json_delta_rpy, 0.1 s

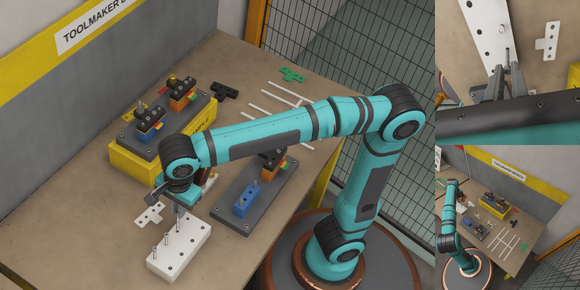R 485 357 140, 0 0 -100, 99 -15 0, 12. Camera 147 1043 1292, 22 -62 -76, -91 -41 7

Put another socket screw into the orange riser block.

{"arm": {"position": {"x": 0.0, "y": 0.6, "z": 6.3}, "grip": 0.00}}
